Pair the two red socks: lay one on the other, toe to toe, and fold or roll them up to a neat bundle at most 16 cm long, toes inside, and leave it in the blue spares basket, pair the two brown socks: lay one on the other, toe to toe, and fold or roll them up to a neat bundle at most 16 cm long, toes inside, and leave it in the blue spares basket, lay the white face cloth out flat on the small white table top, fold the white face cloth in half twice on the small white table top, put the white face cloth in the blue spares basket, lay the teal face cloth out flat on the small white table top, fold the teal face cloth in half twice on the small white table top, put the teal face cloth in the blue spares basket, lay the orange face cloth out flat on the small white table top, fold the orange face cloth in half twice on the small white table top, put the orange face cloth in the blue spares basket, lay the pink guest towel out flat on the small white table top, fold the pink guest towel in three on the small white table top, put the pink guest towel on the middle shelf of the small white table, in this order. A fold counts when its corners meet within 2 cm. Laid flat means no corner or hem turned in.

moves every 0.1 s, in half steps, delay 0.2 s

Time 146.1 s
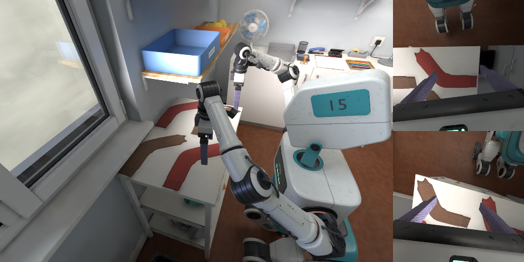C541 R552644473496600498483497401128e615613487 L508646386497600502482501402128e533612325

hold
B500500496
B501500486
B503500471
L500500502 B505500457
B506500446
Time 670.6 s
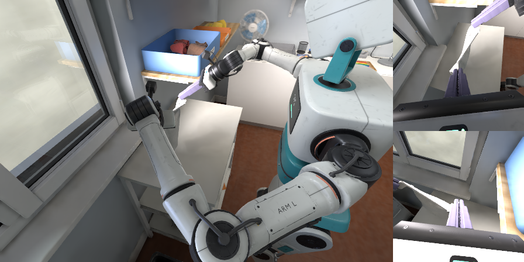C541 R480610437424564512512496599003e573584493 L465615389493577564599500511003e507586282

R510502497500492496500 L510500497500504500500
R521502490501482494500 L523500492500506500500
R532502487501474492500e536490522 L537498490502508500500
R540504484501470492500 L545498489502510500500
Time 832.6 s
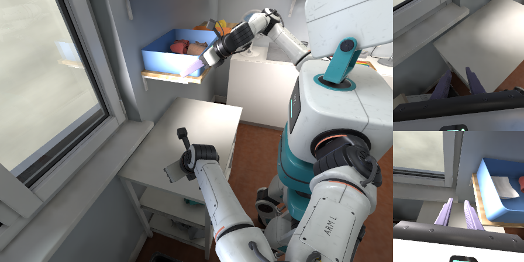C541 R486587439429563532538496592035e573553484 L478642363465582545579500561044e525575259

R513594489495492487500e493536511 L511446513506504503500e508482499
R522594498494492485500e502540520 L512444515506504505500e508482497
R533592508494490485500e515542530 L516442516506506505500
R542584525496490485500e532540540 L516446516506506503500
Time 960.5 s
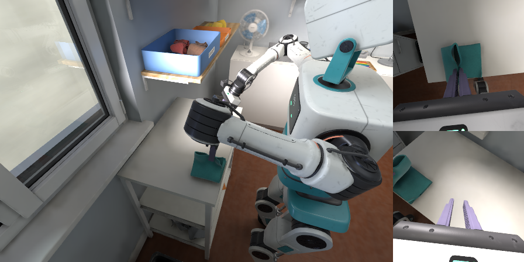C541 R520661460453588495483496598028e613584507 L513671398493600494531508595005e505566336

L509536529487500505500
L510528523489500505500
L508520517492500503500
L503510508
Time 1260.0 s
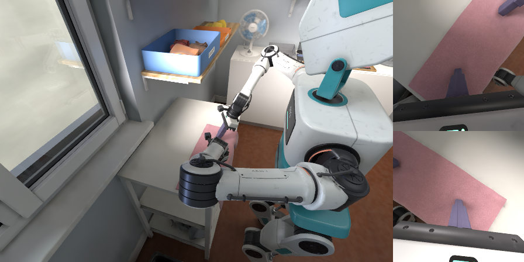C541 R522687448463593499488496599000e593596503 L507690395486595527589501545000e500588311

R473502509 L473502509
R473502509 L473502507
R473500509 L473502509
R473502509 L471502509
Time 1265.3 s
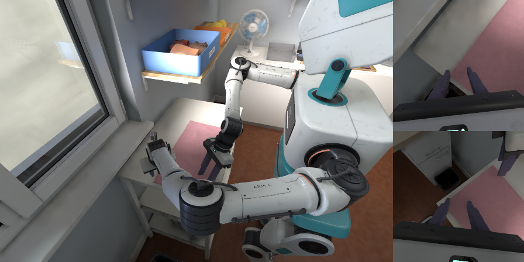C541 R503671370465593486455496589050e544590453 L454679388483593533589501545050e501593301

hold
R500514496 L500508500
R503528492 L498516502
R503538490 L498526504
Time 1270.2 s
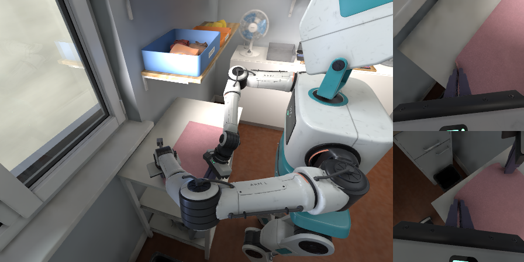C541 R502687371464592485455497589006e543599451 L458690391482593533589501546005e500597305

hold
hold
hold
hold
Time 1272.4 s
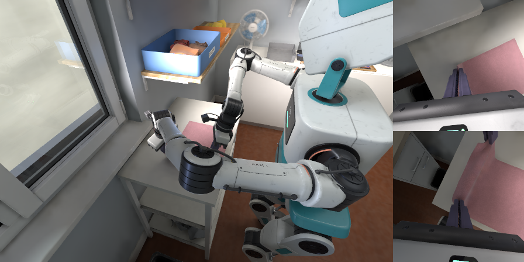C541 R508662390472595488503513599003e552586469 L459664410488594531556481580005e500586318

R518494538491526489500 L504492537505474492500
R520498536493526489500 L504496537505472492500e506490537
R520502536493526489500 L506500535503472492500
R520504536493526491500e525498529 L506500535505472492500
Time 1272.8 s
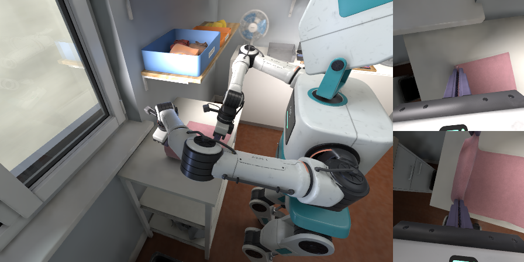C541 R511660399476596488523518596003e557585476 L462662417489594531538475589005e501584325

R518506536493526491500 L506504535505472492500
R516508536495526491500 L504508535503474492500
R518514536495526489500 L504512535503474492500
R520516534495526489500 L504512535505472492500
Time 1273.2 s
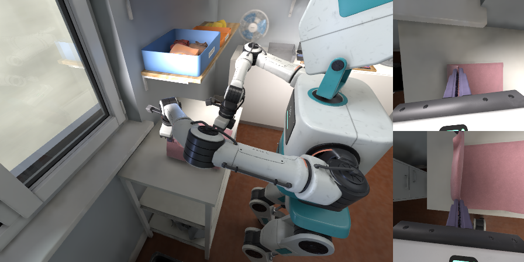C541 R515660408478597487542521588003e562585483 L464663424490595531518471594005e503583333

R520518534495526491500 L507514533505472492500
R520518534495526491500 L511516533503472494500
R523520533495526491500 L511518533503472494500
R523524529495526491500 L511518531503474492500
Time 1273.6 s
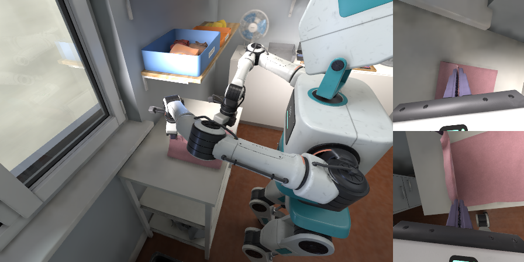C541 R518663417481597488562522576003e569588489 L467666433491595531494469595005e505586343

R519526526495526491500 L511522529505474492500
R519530526495526491500 L511528529505472492500
R521540530495526491500 L511534531503472494500
R521548532495524491500e522516516 L511540533503474494500
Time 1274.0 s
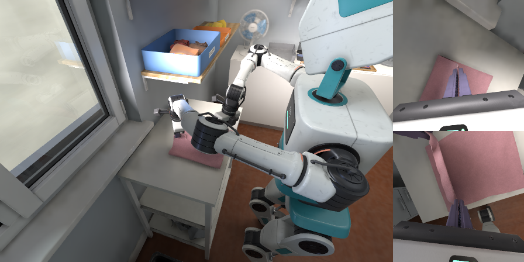C541 R522668423483598488575521563003e573590492 L470670438492595531477468592005e507588348

R517554530497520494500e517518512 L509550531503480494500
R514556524499516494500 L505556527502484496500
R512550515498510496500 L502550520502488500500
R509540509498506498500 L500536514502492500500
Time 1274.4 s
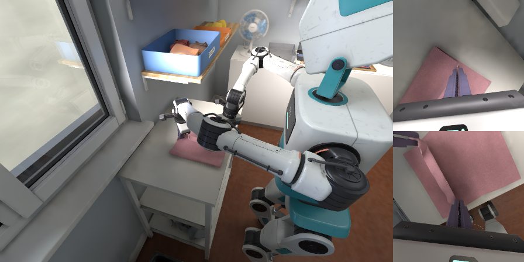C541 R525678429485598488585519549003e577594496 L474680445493595531460469586005e511595356

R508522503 L497516508
hold
R504504498
hold
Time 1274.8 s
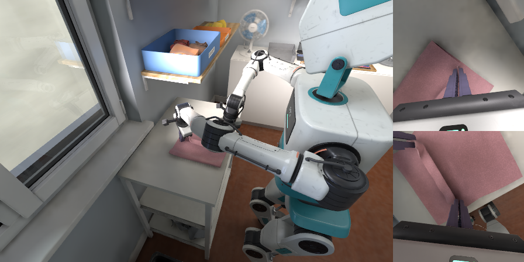C541 R526684431485598488587519546003e579598497 L474687447492595531456469584005e514601361

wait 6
R505500494498506498500 L496498500500494500500
R503498492496512496500 L498494498502486498500
R503496490496516496500 L498492498502480496500
R503496490494520495500 L498490498503476494500
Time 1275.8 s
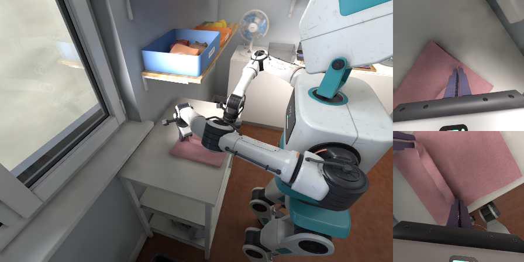C541 R526684431485598488588519544003e579599497 L475687447492595531455469584005e514601361

R503494490494522495500 L500488498505476494500
R501494490494522497500 L500488496505476494500
R499492488494522497500 L498488496505474492500
R499492488494522495500 L498488498503474492500
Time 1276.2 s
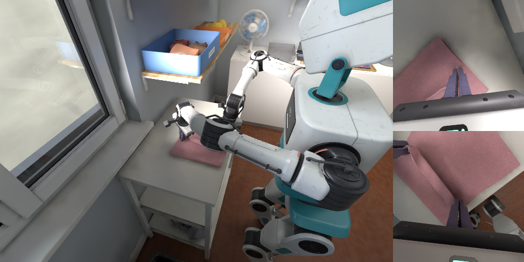C541 R526683430485598487594518530003e578599496 L475685446491594532441470575005e513598359

R499492490496522496500 L498490498503476492500
R499492492496522498500 L498490498505476494500
R499492492494522497500e494494497 L496490496505474494500
R501494492494522495500 L494490495503474492500
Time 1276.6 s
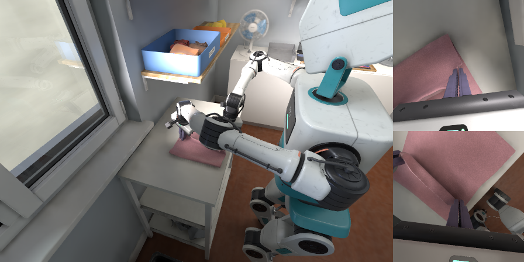C541 R526680428484598487598517514003e576599495 L475683446491594532427472562005e512596359

R499494492494522495500 L493490493503474492500
R497494492494522497500 L491488493505474492500
R499494492496522498500 L491490491505476492500
R497492492496522498500 L493490493503476494500
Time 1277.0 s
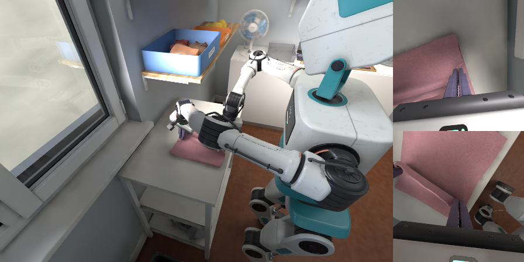C541 R526678426483598486599516496003e575598495 L475681444491594533415475547005e512594357

R497492492496518498500 L494490495502480496500
R501496494496512496500 L496490498502486496500
L494492499502492498500
R502502498498502498500
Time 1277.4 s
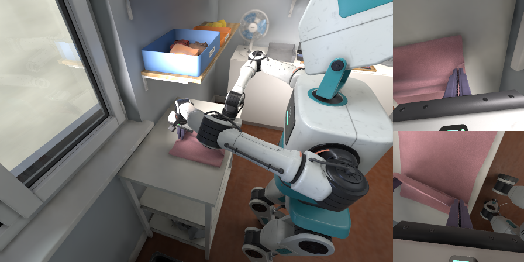C541 R525676425482597486597515480003e574598494 L474679442490594533407479531005e511592356

R502502498 L496498502
hold
hold
R499488490500494500500 L495490493
R496474479502488500500 L494482485
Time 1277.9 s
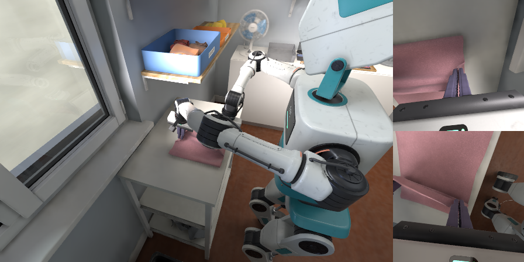C541 R525676425483597486597514478003e574598494 L474679442490594533406480529005e511592356

R493464469504484500500 L489474473
R490460459504480500500 L486470462
R487462450504478500500e460472463 L485472454
R488470446502478500500e460478462 L483480450
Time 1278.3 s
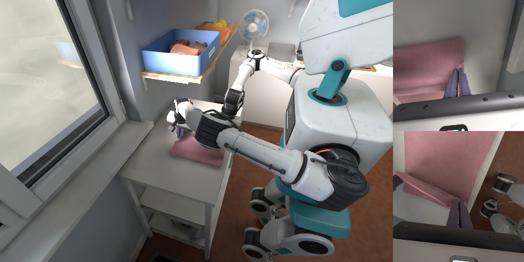C541 R523671421483598486598515485003e571596491 L473676439490594533406479529005e509589352

R486480442502478500500e458486457 L480486446500502500500
R485486438502478502500e457488451 L480490446500504502500
R484492440502480502500 L479494448500504502500
R489496453502484500500 L480494458500504502500
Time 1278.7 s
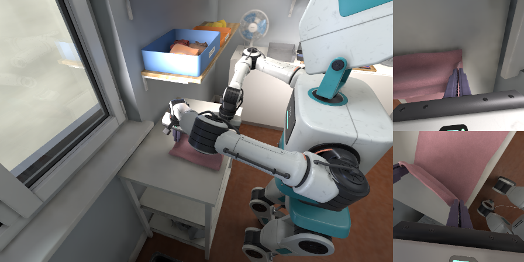C541 R520664411484598487599516501003e562591483 L470671428490594534407479529005e505583342

R503504494500490500500 L494502495500500502500
R516512536 L510510535500494500500
R522516555 L516512556500492500500
R522518555 L514512558
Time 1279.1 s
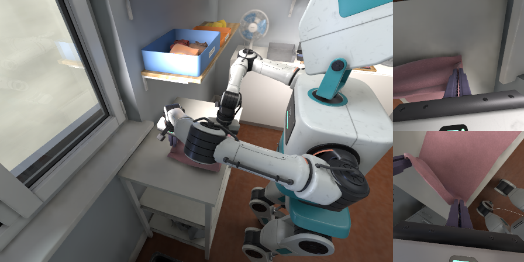C541 R517663403484598488598518511003e557590477 L467671421490594534407479532005e504582335

R523522551 L511518549502496500500
R523530551 L509522545
R519538544 L506524539
R516546538 L503526532
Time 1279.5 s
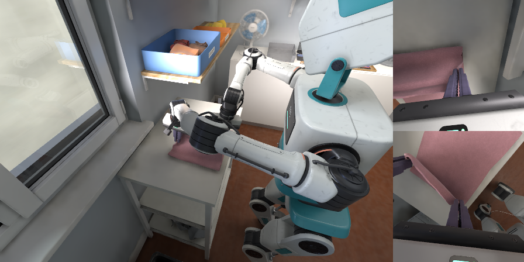C541 R521667415483598487598518511003e566592487 L471674432490594533406480529005e506586346

R514552534 L503532526
R515554532500498498500e520518516 L503534525
R512548523 L500528518
R507536513 L499522512
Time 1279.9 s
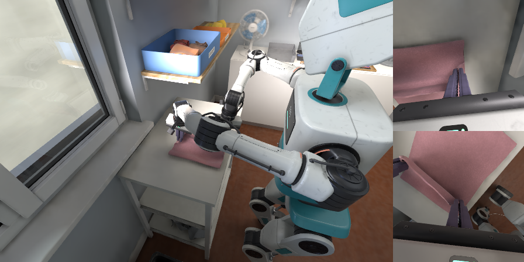C541 R524677425484598487598518512003e574598494 L473681440490594533406481528005e510594355

R506522505 L495512506
L496504502
hold
R504502498
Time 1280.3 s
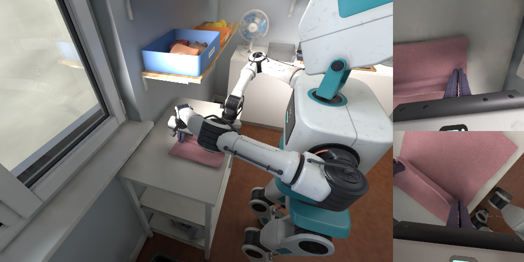C541 R525683428484598487598518512003e576600495 L474685442490594533406480528005e511597357

R504500498
R501490494 L494490495
R499478488 L493480489
R496464479 L492474483
R493456473 L492470479
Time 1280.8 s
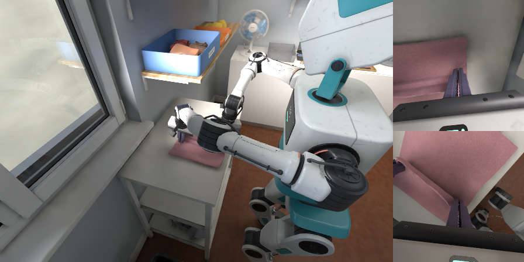C541 R525682428484598487598518512003e576600495 L474685442490594533406480528005e511596356

R491454469 L489470475
R490456465 L487474470
R486462458 L488480464
R487472452e463480468 L486484460
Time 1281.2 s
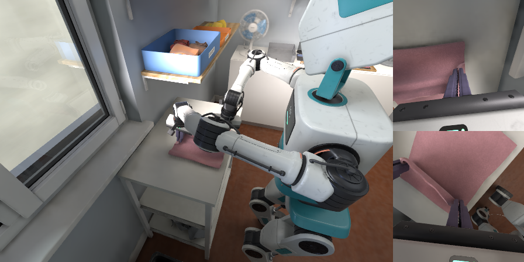C541 R523672422484598487598518512003e570595491 L472678436490594533406480528005e507589349

R487480448 L484490458
R486488446 L485492456
R486494444 L485494456
R488496442 L485496456e494480465
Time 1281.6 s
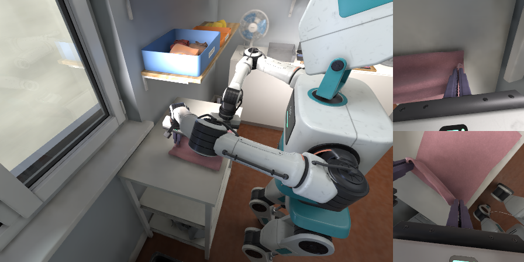C541 R520666414484598487598517512003e564592485 L470676429490594534406480528005e505586343

R488498442 L484498458e493486467
R486502444 L484500460e493492467
R486512444 L484510462
R486522444 L484516464
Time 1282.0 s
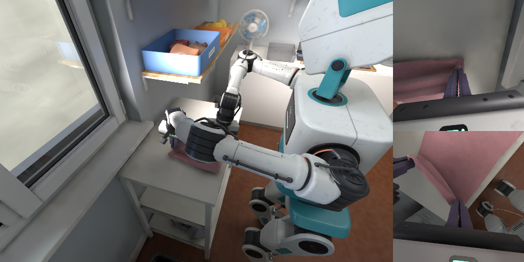C541 R516665402484598487598517512003e556591476 L467675420490594533406480528005e503583335

R487528448 L485522468
R491530457 L487524474
R501524488 L493520493
R512516521 L500514514
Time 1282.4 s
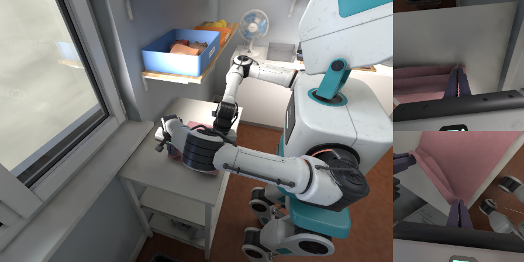C541 R512669392484598488598517512003e549594466 L464678412490594533406480528005e502584329

R518510540 L505508527
R519506546e527494547 L507504531
R521504549 L507502533
R523504551 L507500533
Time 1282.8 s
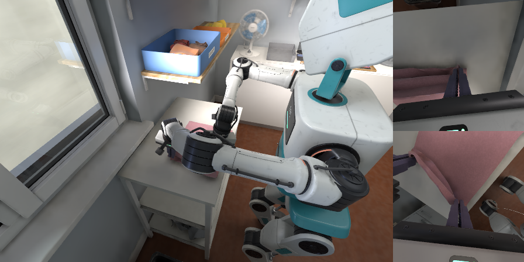C541 R513673395484598487598518512003e550596469 L464682413490594533406480528005e502586331

R523508553 L510502537
R521512550 L510502539
R521514550 L510502539
R520514554 L510500539
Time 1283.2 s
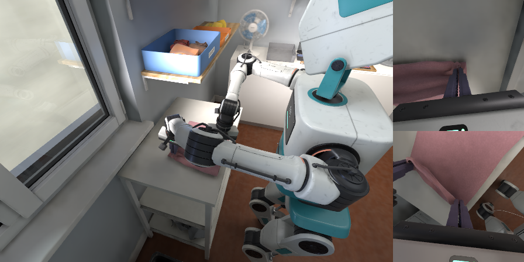C541 R517673406484598487598518512003e558595479 L467682420490594533406480528005e503587337

R522516555 L510500541
R523520551 L512500541
R519528546e535506528 L512506537
R514534542 L511512531
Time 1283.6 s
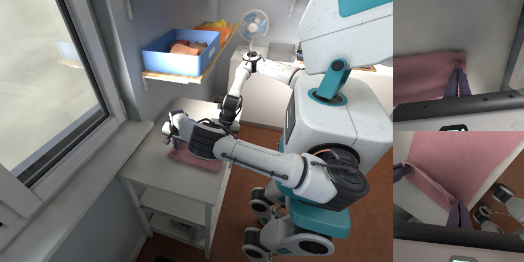C541 R521676418484598487598518512003e567597488 L469683429490594533406480528005e505590345

R511532533 L507512525
R510524523 L504508519
R507514511 L503506508
hold
